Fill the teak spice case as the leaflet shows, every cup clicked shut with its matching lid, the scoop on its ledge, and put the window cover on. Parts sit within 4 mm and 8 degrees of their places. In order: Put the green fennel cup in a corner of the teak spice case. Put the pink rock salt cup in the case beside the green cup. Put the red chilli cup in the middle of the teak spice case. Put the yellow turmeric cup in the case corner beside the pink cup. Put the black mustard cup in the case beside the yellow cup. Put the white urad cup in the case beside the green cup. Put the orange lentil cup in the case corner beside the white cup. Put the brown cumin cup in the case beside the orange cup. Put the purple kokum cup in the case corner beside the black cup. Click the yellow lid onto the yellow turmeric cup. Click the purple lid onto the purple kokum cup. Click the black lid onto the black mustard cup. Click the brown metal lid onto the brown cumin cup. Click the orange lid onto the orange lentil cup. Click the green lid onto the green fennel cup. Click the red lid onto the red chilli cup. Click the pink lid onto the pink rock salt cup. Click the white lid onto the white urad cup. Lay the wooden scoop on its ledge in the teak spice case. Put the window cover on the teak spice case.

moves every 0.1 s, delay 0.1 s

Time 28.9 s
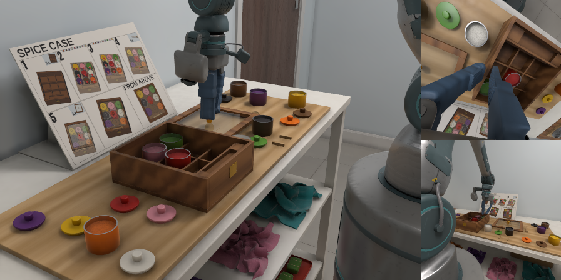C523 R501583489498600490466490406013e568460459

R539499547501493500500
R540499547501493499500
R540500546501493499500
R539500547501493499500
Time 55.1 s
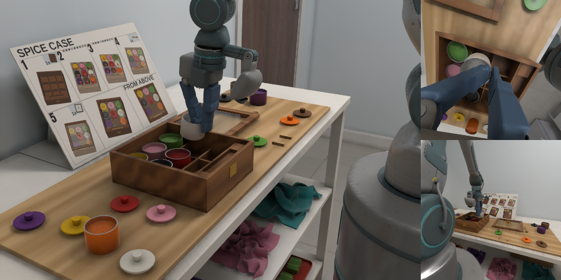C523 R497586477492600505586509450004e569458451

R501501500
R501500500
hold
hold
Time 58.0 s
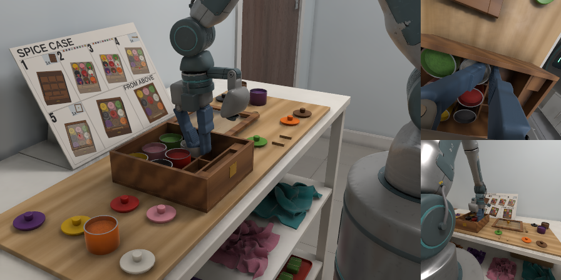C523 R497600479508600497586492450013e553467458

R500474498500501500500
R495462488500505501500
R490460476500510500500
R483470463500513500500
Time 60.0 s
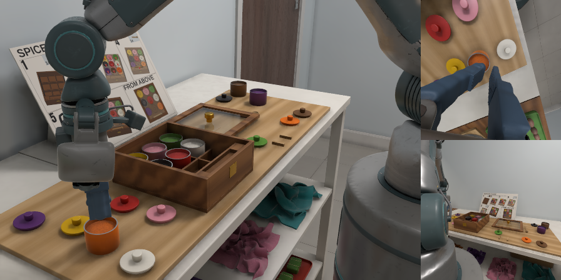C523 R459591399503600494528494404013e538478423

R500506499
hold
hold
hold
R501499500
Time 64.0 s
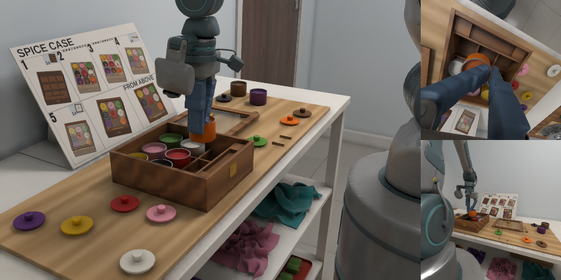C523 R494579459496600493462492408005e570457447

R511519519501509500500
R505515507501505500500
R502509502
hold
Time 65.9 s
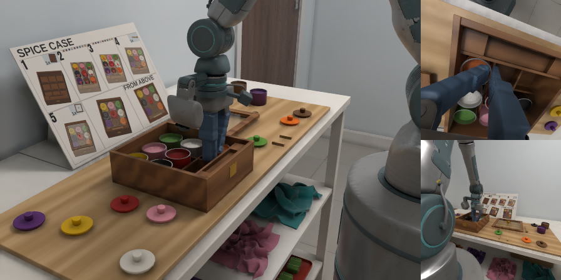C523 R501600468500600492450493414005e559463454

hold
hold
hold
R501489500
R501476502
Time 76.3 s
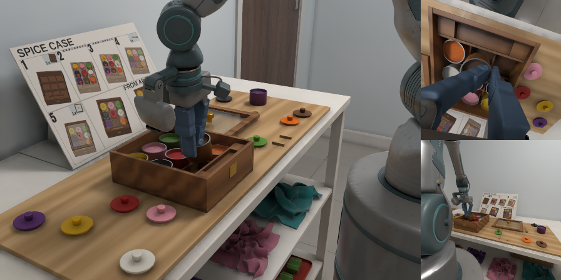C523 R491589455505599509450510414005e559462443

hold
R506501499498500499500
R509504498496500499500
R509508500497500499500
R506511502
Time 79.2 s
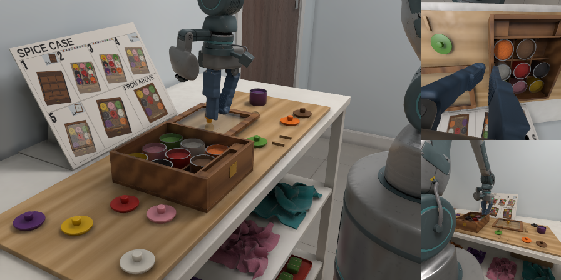C523 R503583490494600492425490435013e571459457

R518500556501513499500
R518500556502513500500
R517500556502513500500
R517500556502514499500
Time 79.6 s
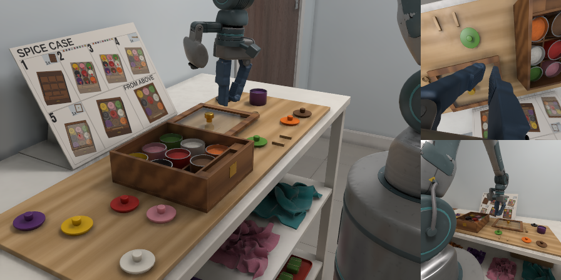C523 R508583510493600493415491448013e571461467

R517500556501514499500
R516500556501513499500
R516500556502513499500
R516500556502513499500
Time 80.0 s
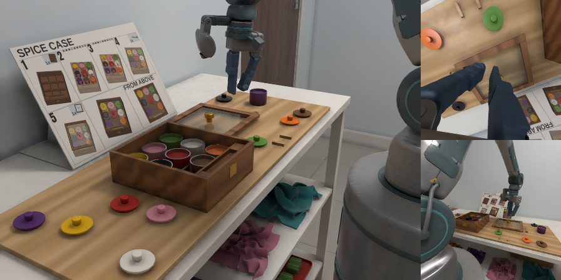C523 R515583534493600495407492465013e571465477

R516499556501513499500
R516500557501514500500
R516500556502514500500
R516500555502513499500
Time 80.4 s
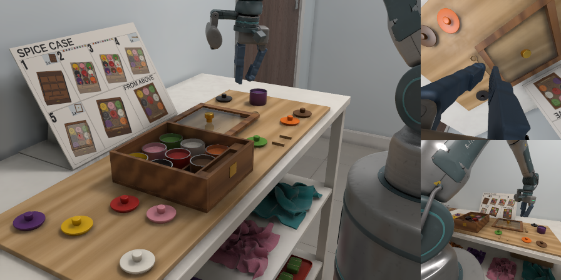C523 R521583557493600497402492483013e571471490

R516501554501513499500
R515510551501513499500
R513518545501512500500
R508521529502510500500
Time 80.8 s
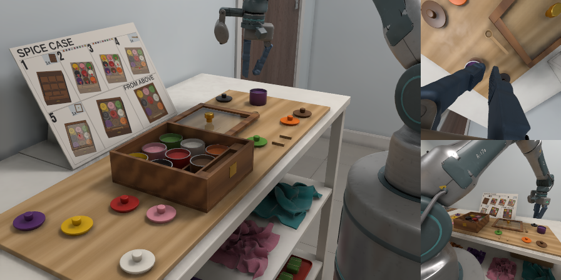C523 R528586582494600499400494504013e571480503

R504519513502507500500
R501512502
R500506500501501500500
hold
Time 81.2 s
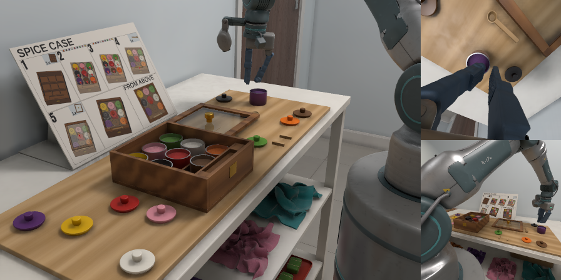C523 R529593588493600501401493512013e571487510

hold
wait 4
R500499498
R499499497
hold
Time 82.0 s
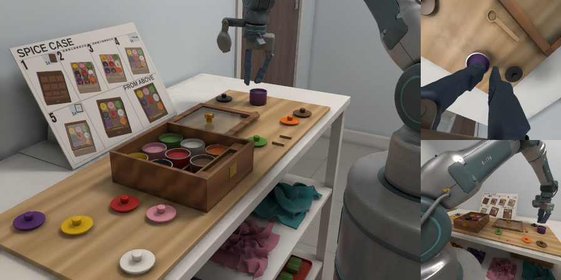C523 R529593588493600501401493513013e571487510

hold
hold
R499506498
R498515498
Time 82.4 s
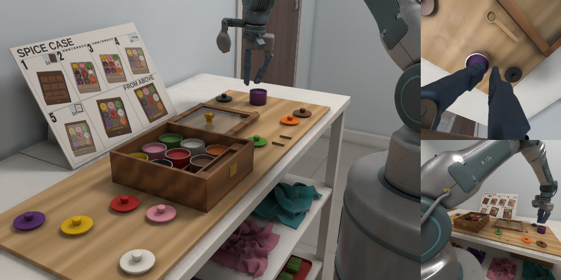C523 R529593588493600501401493513013e570487510

R498523498
R500523499
R500515499
R500506499
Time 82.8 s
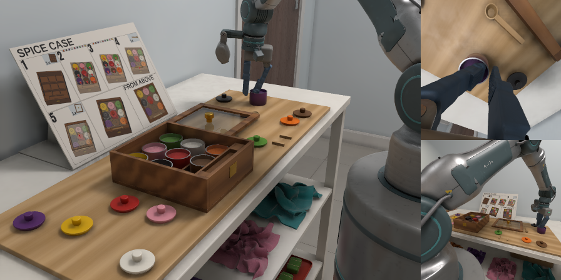C523 R528602588494600501401494513013e569490512

hold
R500504499500500500488
hold
hold
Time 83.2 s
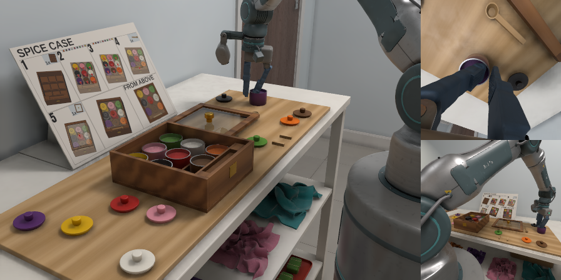C523 R529603588494600501401494513007e569491512

R500502499
hold
hold
R501494499
R501482499
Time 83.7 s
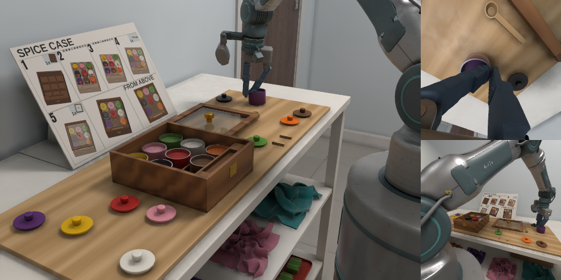C523 R528603588494600501401494513004e569491512

R498466493500503500500
R495454482500508500500
R490457469500511500500
R486470455500513500500
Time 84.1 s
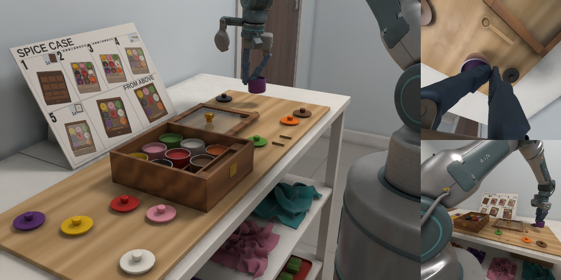C523 R528592585494600501402493518004e570485507

R482484447500513500500
R481491444500513500500
R481494444499513500500
R481496443499513500500
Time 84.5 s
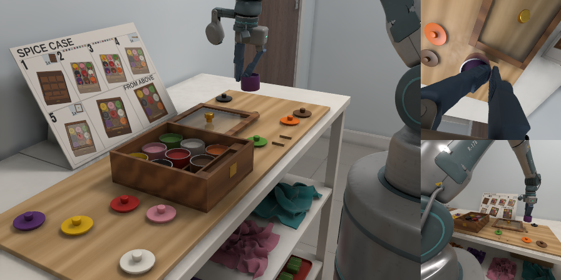C523 R521584565494600503407493535004e570473493

R481496443499513500500
R482496443499513500500
R482496443499513500500
R482496444499513500500
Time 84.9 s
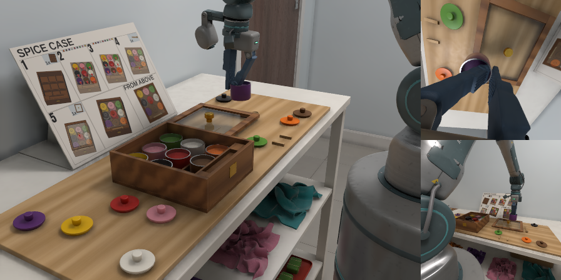C523 R513582539495600504417493555004e570466479

R481496444499513500500
R481496444499513500500
R482496444500513500500
R483496444500513500500
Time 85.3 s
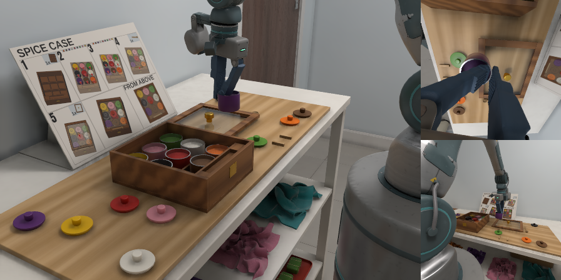C523 R505581516496600505428493569004e569462467

R482496444499513501500
R482497444499513501500
R482497444499513500500
R482496444499513500500
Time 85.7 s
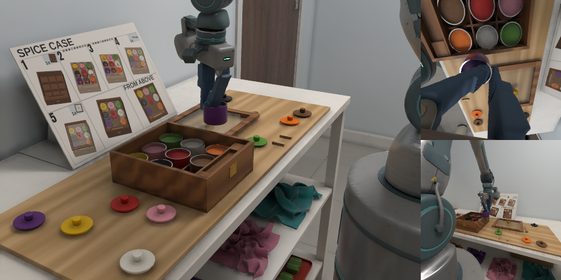C523 R499581496496600507441492580004e569459457

R481496444499513500500
R482497444499514500500
R482502446499513500500
R483510449499513501500
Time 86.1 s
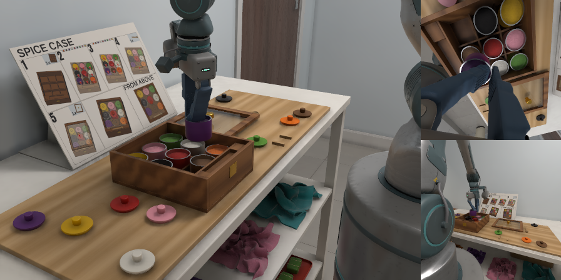C523 R491580473498600507457492590004e567459449

R487517460499511501500
R493519477499509501500
R498515492498505500500
R500509498
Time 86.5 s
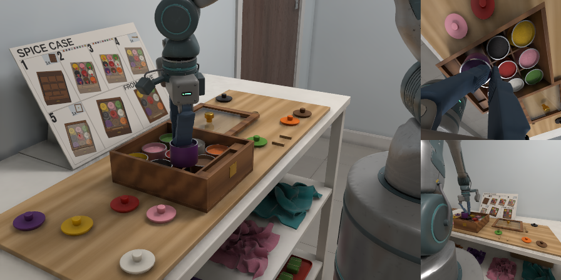C523 R486587456499600508474492596005e560461444

R501503499
hold
R501499500
hold
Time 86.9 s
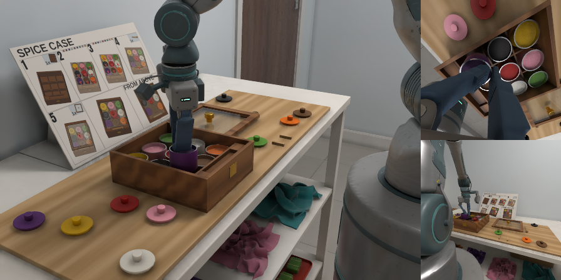C523 R486589456499600506474494596004e558462444

hold
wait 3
R502498501
R503498501
hold
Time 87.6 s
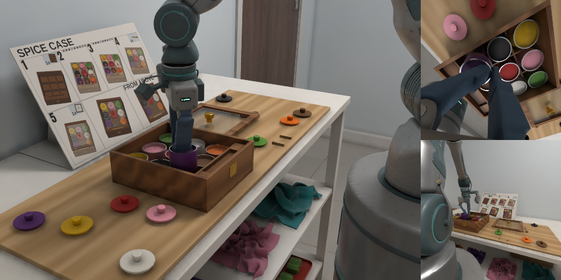C523 R486589456499600506474494596004e558462444

hold
R501499500
hold
R502500498501501501500
R504503493503501502500
R504508491504500502500
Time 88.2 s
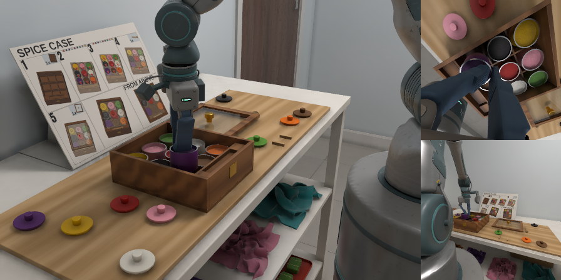C523 R486589456499600507474493596004e559462444

R503515494
R501519499
R501518501
R501514501
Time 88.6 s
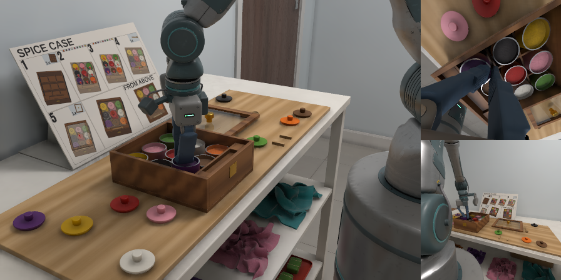C523 R487595454497599510475489596004e556463443

R501511500
R501508500500500500514
R502503500500500500507
hold
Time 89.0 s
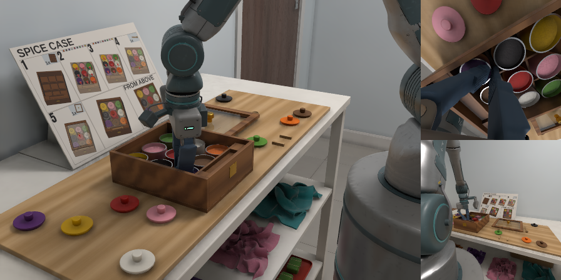C523 R487600454497599510475489596004e552465443

hold
R501502500
hold
hold
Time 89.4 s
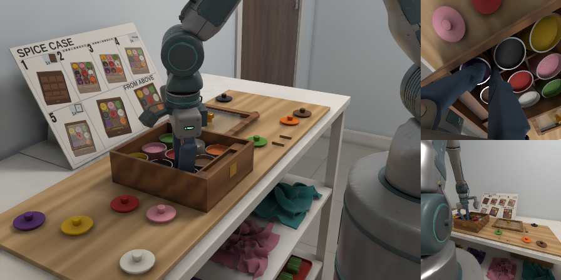C523 R487600454497599510475490596012e552465443

hold
hold
R501489500
R500475500501499500512
R496460496501495501500
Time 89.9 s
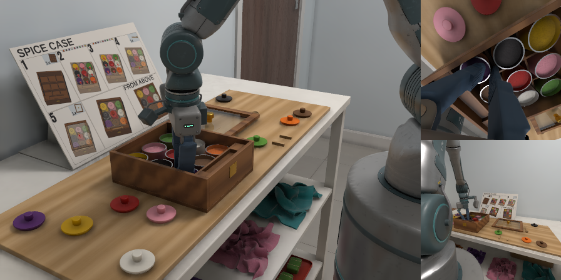C523 R486598454497599510475490596013e553465443

R489455491502490501500
R476465482503486501500
R464482474503483501500
R457497469503482501500
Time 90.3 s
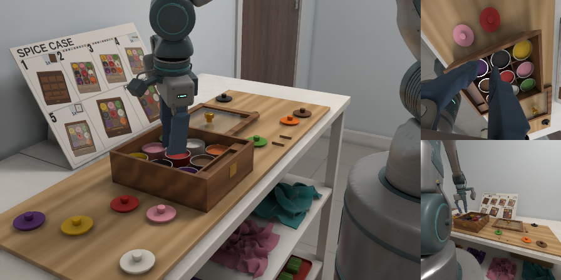C523 R482584450495599512463487592024e560461441

R456505468503482502500
R456507468503482503500
R455508468502482503500
R455508468502482503500
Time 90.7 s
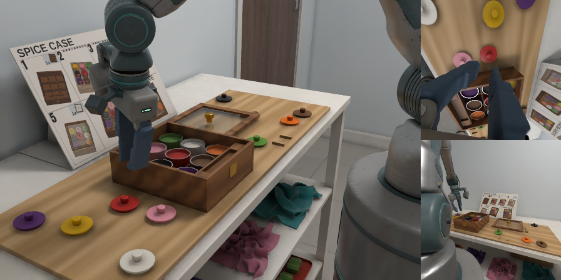C523 R461585436489598515439481577024e549468435

R456511468502482504500
R460518471502482504500
R466525476502483504500
R479525485501487503500
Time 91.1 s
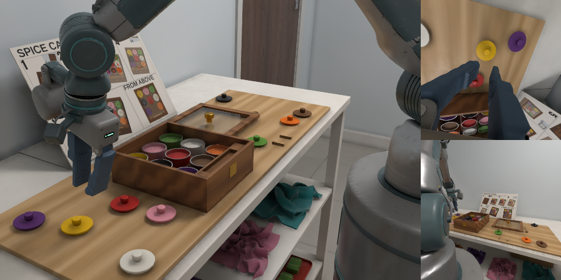C523 R444591423482597515422477558024e537477428

R491520493500491503500
R499512498500495502500
R501506500
R501502499
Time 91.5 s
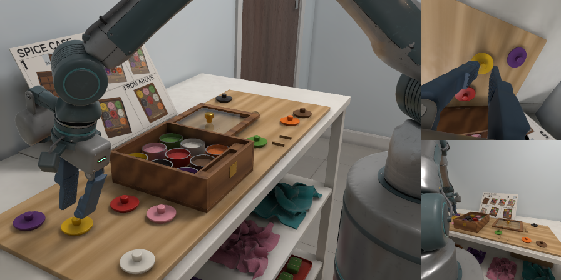C523 R439599420478597513417474549024e531483426

R501500500
hold
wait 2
R502503500
R502509499
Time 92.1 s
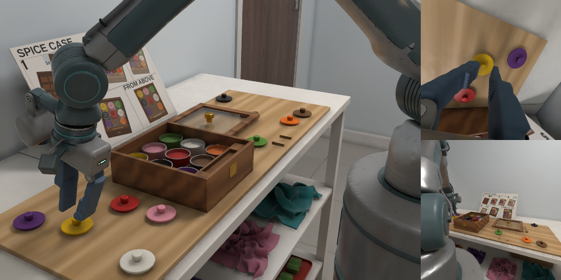C523 R439600420478597513417474549024e531483426

R502514499
R501515500
R502511500
R502506500
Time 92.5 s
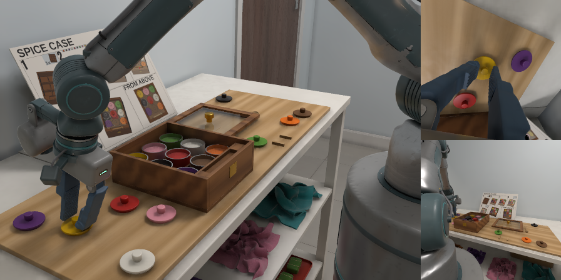C523 R439604420478597513417474549024e529485425

R501503500500500501484
hold
hold
hold
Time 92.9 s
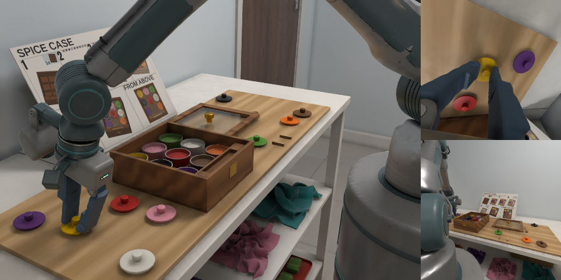C523 R440606420478597513417474549018e529486425

hold
hold
R501497501
R501488501
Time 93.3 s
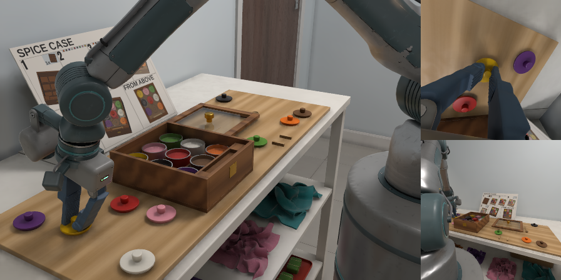C523 R439606420477596513417474549014e529486425

R502475503
R507463512
R513460524
R517464535
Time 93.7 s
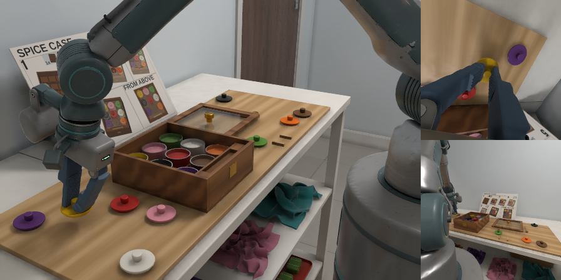C523 R440598422477596513417473549014e532482427

R520471542
R522477545500500499500
R522480545
R522482546
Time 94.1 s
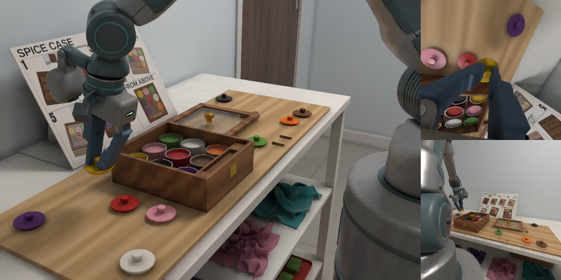C523 R447586438477597513417474549014e542472435

R522485547
R522493546
R520502541
R514510527
